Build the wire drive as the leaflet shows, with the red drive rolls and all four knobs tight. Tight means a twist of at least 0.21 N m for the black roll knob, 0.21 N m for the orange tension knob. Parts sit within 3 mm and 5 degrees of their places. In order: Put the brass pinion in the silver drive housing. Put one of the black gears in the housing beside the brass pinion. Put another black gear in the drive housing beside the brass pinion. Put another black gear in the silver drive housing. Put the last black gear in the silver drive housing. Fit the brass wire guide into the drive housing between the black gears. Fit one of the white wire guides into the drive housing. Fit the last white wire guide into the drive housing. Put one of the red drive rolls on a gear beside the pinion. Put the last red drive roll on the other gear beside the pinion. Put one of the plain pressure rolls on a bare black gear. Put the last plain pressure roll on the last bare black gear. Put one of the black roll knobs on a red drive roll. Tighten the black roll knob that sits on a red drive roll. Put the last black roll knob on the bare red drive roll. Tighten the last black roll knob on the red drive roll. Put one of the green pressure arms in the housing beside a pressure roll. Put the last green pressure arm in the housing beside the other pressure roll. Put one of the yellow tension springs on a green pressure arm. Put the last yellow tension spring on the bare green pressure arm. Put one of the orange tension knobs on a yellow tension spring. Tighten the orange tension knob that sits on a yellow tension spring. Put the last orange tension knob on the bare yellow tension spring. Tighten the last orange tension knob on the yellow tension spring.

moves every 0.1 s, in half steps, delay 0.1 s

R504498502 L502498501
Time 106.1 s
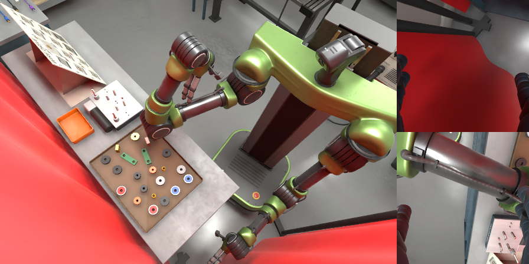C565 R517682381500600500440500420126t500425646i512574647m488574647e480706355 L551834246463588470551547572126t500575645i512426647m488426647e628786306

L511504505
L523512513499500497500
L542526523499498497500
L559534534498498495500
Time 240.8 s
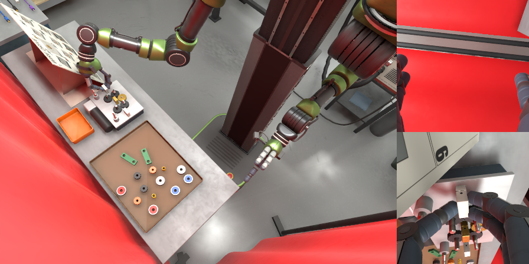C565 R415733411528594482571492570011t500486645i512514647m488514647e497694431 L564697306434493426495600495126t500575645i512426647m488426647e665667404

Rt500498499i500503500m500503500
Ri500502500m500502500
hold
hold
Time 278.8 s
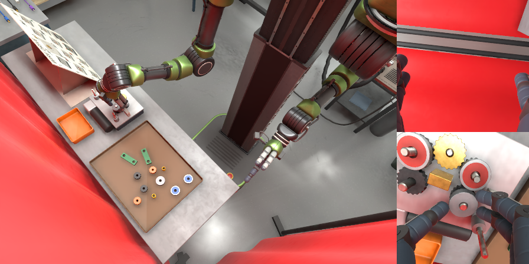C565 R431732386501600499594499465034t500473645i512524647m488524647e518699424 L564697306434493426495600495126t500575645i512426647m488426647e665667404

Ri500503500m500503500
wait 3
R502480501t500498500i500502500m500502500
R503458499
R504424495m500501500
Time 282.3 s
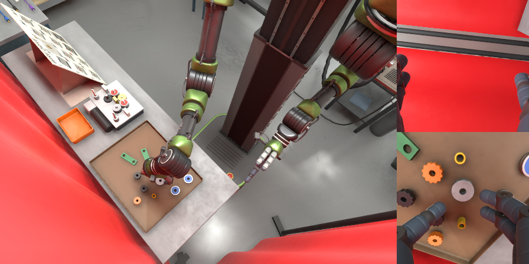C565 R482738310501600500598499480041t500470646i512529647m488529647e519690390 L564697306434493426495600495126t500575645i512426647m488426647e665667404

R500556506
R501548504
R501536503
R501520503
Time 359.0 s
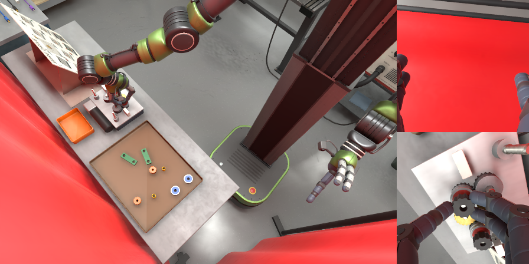C565 R439729393499600501402499480018t500481644i512517646m488516646e500636400 L600661282433493426495600495126t500575645i512426647m488426647e702631381

R504498499498638499500t500511497i500491497m500491497
R504498499498638499500t500512496i500489496m500489496
R504498499499640502500
R503498499499640502500i500488496
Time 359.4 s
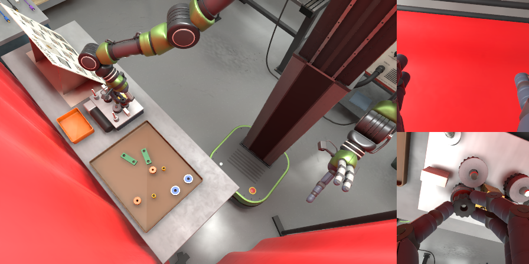C565 R439729393500600501419500558018t500482645i512517646m488516646e507643406 L600661282434493426495600495126t500575645i512426647m488426647e702631381

R503498499499640502500
R503498499497640501500
R503498499499640502500
R503498499499640502500
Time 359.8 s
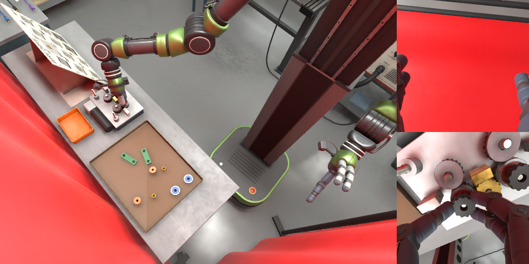C565 R439729393501600501488499599018t500482645i512517646m488516646e522653408 L600661282434493426495600495126t500575645i512426647m488426647e702631381

R502498501501640504500
R502498501501640504500
R504498501501638504500
R502498501501626504500
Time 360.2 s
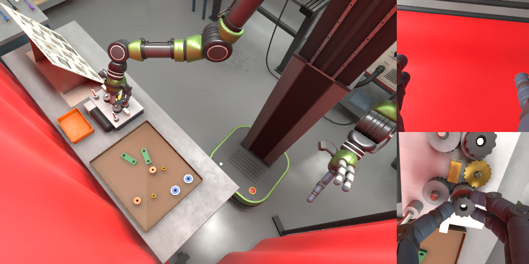C565 R439729393502600500566499575018t500481645i512516646m488515646e536659406 L600661282434493426495600495126t500575645i512426647m488426647e702631381

R502498501501606504500
R501498498501568504500
R501498498503534503500
hold
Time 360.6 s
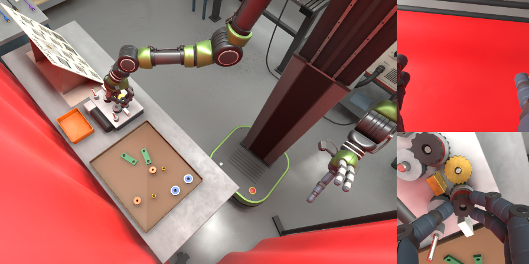C565 R439729393501600499596500527018t500481645i512516646m488515646e540660405 L600661282434493426495600495126t500575645i512426647m488426647e702631380

hold
hold
R502496501501496503500t500510497i500492497m500493498
R502496501501494503500t500503499i500497499m500498499
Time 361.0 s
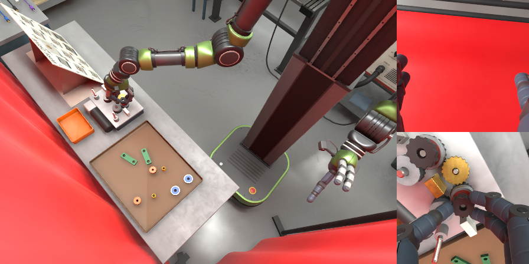C565 R439729393500600500597500525018t500481645i512516646m488515646e541660405 L600661283434493426495600495126t500575645i512426647m488426647e702631381

R502496501501492503500t500499500i500501500m500501500
R501496498502486501500t500498500i500502500m500502500
R501494498502458501500t500497500i500503500m500503500
R500492500502426501500t500497500i500503500m500504500
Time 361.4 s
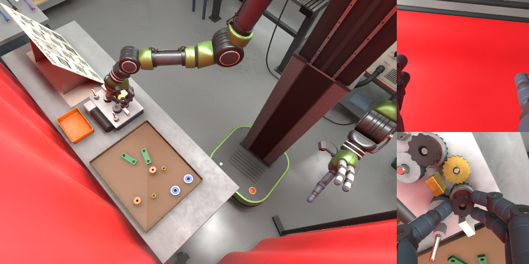C565 R439729393500600500594500534023t500478645i512519647m488517646e540660405 L600661282434493426495600495126t500575645i512426647m488426647e702631381

R502492501500394500500i500503500
R500494500500376500500t500501500i500503500m500504500
R500498500500366500500t500501500i500503500m500504500
R500498500497362501500t500500501
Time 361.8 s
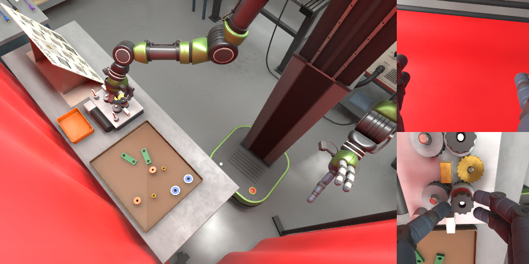C565 R439729393500600501552499586028t500477645i512522647m488521646e533658407 L600661282434493426495600495126t500575645i512426647m488426647e702631381

R500498500498362499500t500499500
R503496499498362499500t500499500
R503496499500362500500
R504496499501362498500
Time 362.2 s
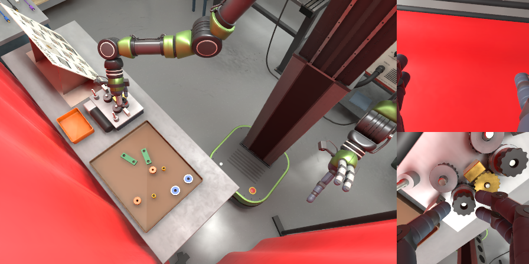C565 R439729393499600500472499596030t500476645i512523647m488523646e519651408 L600661282434493426495600495126t500575645i512426647m488426647e702631381

R504496501501362498500
R504496501501362496500
R504496501501362498500
R504496501503360499500
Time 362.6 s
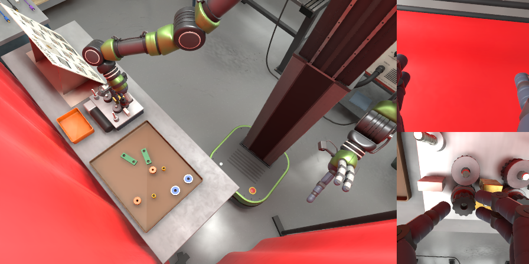C565 R439729393499600499411499545030t500476645i512523647m488523646e504640404 L600661282434493426495600495126t500575645i512426647m488426647e702631381

R506496502503360499500
R506498502504360499500
R504498501504362499500
R501498503504362501500
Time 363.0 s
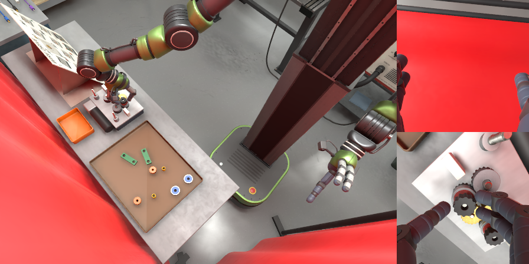C565 R439729393500600499406499465030t500476645i512523647m488523646e501637398 L600661282434493426495600495126t500575645i512426647m488426647e702631381

R501496504504362501500
R503498503504360501500
R501498503504360501500
R501498503501360503500
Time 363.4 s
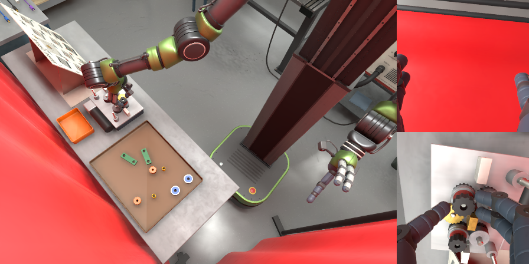C565 R439729393501600499462499407030t500476645i512523647m488523646e513646395 L600661282434493426495600495126t500575645i512426647m488426647e702631381

R501498503501362503500
R501498503501362503500
R500498500503362503500
R499496502501360504500
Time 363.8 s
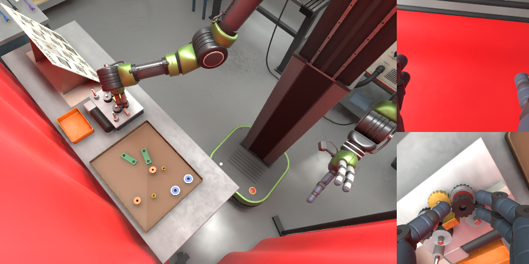C565 R439729393502600499542499409030t500476645i512523647m488523646e528655398 L600661282434493426495600495126t500575645i512426647m488426647e702631381

R500498500501360504500
R500498500499362504500
R498500499499376504500
R498502499499396504500
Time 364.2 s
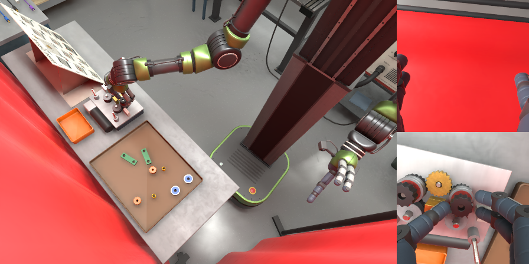C565 R439729393502600501595498468030t500476645i512523647m488523646e539659402 L600661282434493426495600495126t500575645i512426647m488426647e702631381

R496502501498432506500
hold
hold
hold
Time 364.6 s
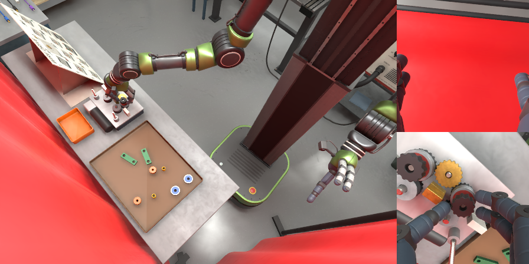C565 R439729393500600500600500498030t500476645i512523647m488523646e541660404 L600661282434493426495600495126t500575645i512426647m488426647e702631381

hold
R502498501500500500500
hold
Rt500504500i500495500m500495500
hold
Rt500504500i500495500
Rt500502500i500495500m500495500
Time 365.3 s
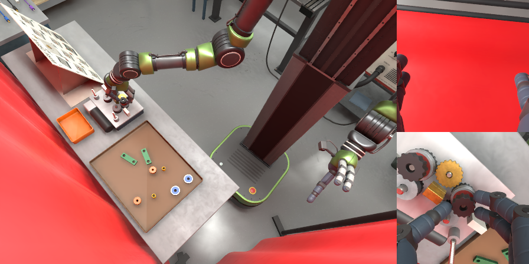C565 R439729393500600500600500498024t500479645i512519647m488519646e541660404 L600661282434493426495600495126t500575645i512426647m488426647e702631381

Rt500499500i500495500m500495500
Ri500495500m500501500
Rt500504499i500498499m500498499
Rt500511497i500495498m500494498
Rt500513496i500493497m500492497
Rt500511496
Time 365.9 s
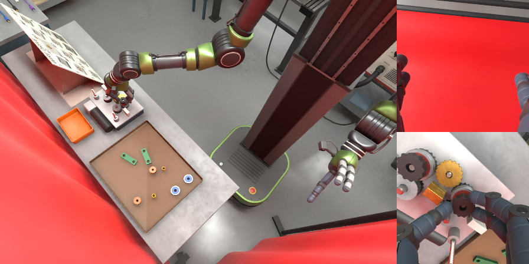C565 R439729393500600500600500498019t500480645i512516647m488517646e541660404 L600661282434493426495600495126t500575645i512426647m488426647e702631381

R503498499500518500500i500492497m500491497
R504498499500552500500
R504498499500588500500
R504498499500616500500t500511496
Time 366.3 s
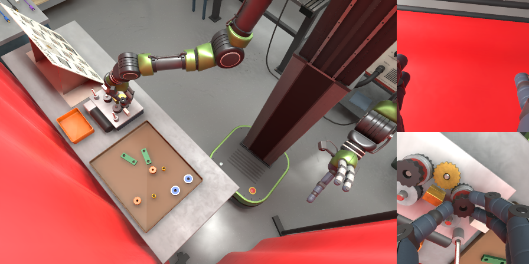C565 R439729393500600500596500474019t500480645i512515646m488517646e540660403 L600661282434493426495600495126t500575645i512426647m488426647e702631381

R504498501502632501500t500513496i500492497m500490497
R502498501502638501500t500515495i500491497
R502498501502640501500m500489496
R504498501502640501500
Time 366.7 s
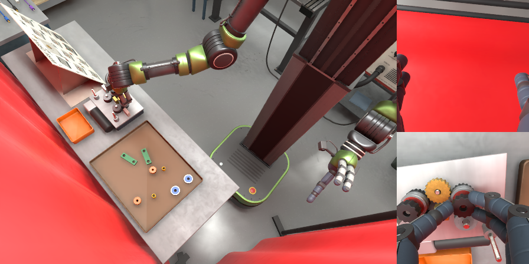C565 R439729393500600499549499413018t500481645i512515646m488517646e530656398 L600661282434493426495600495126t500575645i512426647m488426647e702631381

R504498501501640498500i500490496m500488496
R504498501501640498500
R504498501501640498500
R504498499501640498500
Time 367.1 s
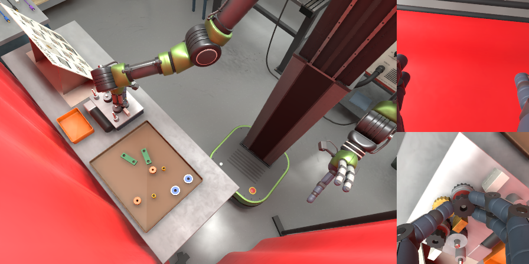C565 R439729393499600500468499405018t500481645i512515646m488517646e515647395 L600661282434493426495600495126t500575645i512426647m488426647e702631381

R504498499499640497500
R504498501499640497500
R504496501499640497500
R504496499499640497500
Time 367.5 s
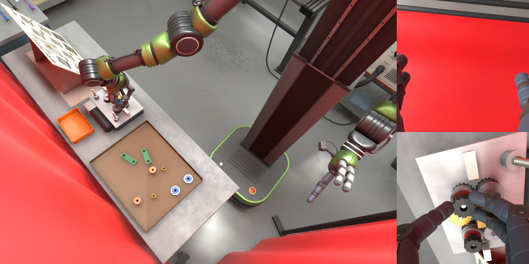C565 R439729393499600501413499450018t500481645i512515646m488517646e504639396 L600661282434493426495600495126t500575645i512426647m488426647e702631381

R504498499498640499500
R504498499496640499500
R504498499496640501500
R504496499497640501500
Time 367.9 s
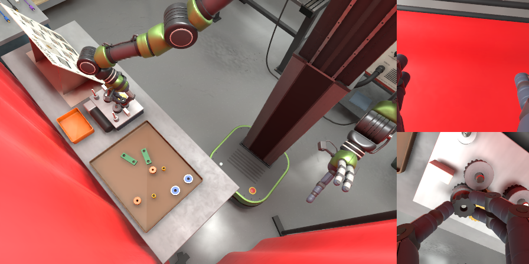C565 R439729393500600501408499540018t500481645i512515646m488517647e502639404 L600661282434493426495600495126t500575645i512426647m488426647e702630381

R504498499497640501500
R504498499497640501500
R504498499497640501500
R504496499497640503500
